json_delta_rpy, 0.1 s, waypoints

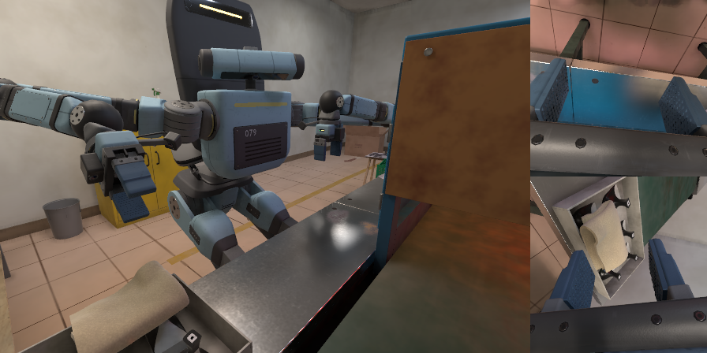R 407 -569 915, 78 -2 -62, 62 -1 78, 57. L 361 80 879, 0 0 -100, 0 100 0, 94. Camera 794 -700 1060, -65 70 -29, 73 68 -1

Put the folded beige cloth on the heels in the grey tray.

{"right": {"position": {"x": 3.5, "y": 19.5, "z": 11.7}, "rotation": {"roll": -0.3, "pitch": 3.8, "yaw": 1.0}}, "left": {"position": {"x": -0.2, "y": 0.0, "z": 0.0}}}
